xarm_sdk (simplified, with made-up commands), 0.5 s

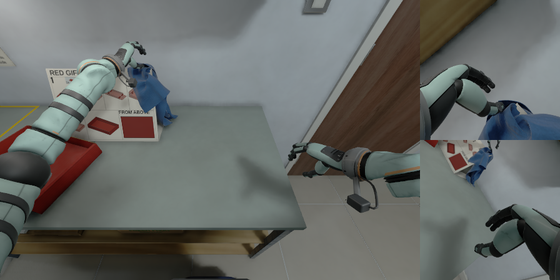R 424 -241 951, 23 12 -97, 84 48 26, 39, tips 13 14 105, 18 65 105, 4 66 105. L 805 253 1084, 79 -23 -57, -55 15 -82, 31, tips 13 -17 104, 17 -61 105, 3 -61 105. Base. Head 0 36. Camera 178 0 1314, 68 0 -73, 0 -100 0
right.set_servo_cartesian([424.1, -241.5, 951.2, 165.0, 0.3, 119.6])
right.set_gripper_position(412)
right.move_thumb(12.7, 13.6, 104.6)
right.move_index(18.0, 65.0, 105.2)
right.move_middle(3.6, 65.6, 105.1)
left.set_servo_cartesian([805.3, 253.0, 1084.4, -124.9, -0.2, -105.8])
left.set_gripper_position(331)
left.move_thumb(12.8, -17.2, 104.0)
left.move_index(17.5, -61.1, 105.2)
left.move_middle(3.4, -61.2, 104.9)
base.move(0.0, 0.0, 0.0)
head.move(0.1, 36.1)

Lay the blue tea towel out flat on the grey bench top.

right.set_gripper_position(414)
right.move_thumb(12.8, 13.5, 104.6)
right.move_middle(3.6, 65.8, 105.0)
left.set_servo_cartesian([810.0, 253.2, 1082.6, -124.9, -0.2, -105.8])
left.set_gripper_position(243)
left.move_thumb(12.8, -21.2, 104.0)
left.move_index(17.5, -56.1, 105.2)
left.move_middle(3.4, -57.2, 104.9)
base.move(0.0, -0.2, 0.0)
head.move(0.2, 36.2)
